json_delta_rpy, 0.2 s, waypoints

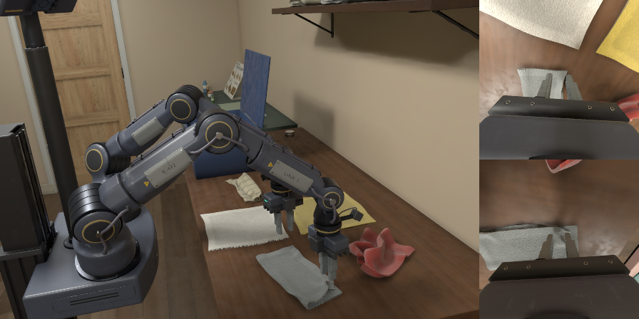R 610 -250 47, 0 -1 -100, 24 -97 1, 22. L 562 -36 75, 0 0 -100, 98 21 0, 27. Base. Camera 231 -1137 711, 18 93 -33, 97 -21 -8

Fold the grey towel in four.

{"right": {"position": {"x": -3.1, "y": -2.0, "z": 11.0}, "rotation": {"roll": 0.2, "pitch": 0.0, "yaw": 0.0}, "grip": 0.23}, "left": {"position": {"x": -18.0, "y": 44.5, "z": 13.3}, "rotation": {"roll": 0.0, "pitch": 0.1, "yaw": -3.5}, "grip": 0.22}, "base": {"forward": 0.0, "left": -0.2, "turn_left": 0.0}}
